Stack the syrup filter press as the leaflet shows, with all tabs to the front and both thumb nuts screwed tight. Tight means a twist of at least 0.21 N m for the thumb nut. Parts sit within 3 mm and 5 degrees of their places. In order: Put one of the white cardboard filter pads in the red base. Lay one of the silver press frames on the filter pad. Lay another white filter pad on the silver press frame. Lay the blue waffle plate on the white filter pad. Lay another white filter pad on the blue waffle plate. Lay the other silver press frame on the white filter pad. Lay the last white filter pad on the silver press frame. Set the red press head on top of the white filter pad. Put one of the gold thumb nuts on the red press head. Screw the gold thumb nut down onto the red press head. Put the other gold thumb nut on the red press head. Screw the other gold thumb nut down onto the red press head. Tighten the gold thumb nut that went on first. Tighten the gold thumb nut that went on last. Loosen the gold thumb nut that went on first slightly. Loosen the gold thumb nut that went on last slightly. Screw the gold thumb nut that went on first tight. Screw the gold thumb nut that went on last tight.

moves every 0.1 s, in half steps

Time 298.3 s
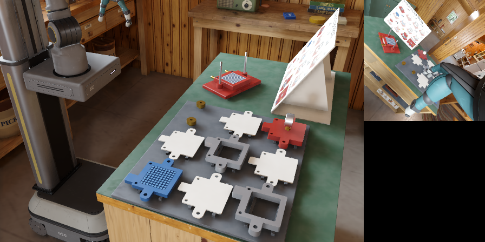C533 R449581519499600499592501461080t513490603i518589604m503589605e379548589

R501500498
R501494498
R501480498e500482500
R501462498e500464500
R503448499e500450500
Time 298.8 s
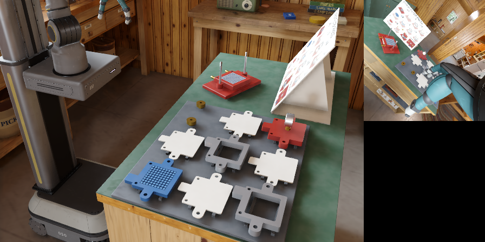C533 R449580519499600499592501461080t513490603i518589604m503589605e379546589

R503444499e500448500
R503448499e500448500
R501462498e499454502
hold
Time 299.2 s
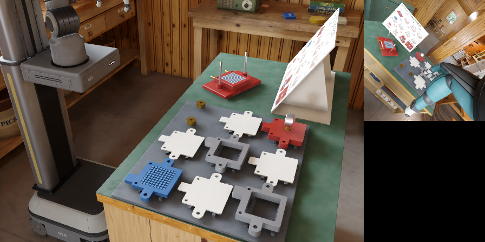C533 R449570519499600499592501461080t513490603i518589604m503589605e379537589

hold
hold
hold
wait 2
B506499500
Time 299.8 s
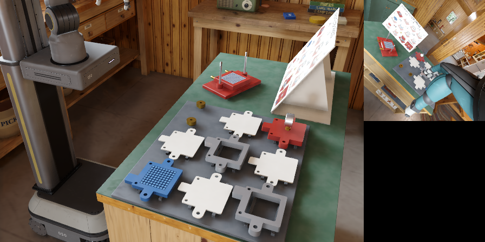C533 R449569519499600499592501461080t513490603i518589604m503589605e379536589

B516497500
B530495500
B542494500
B552493500
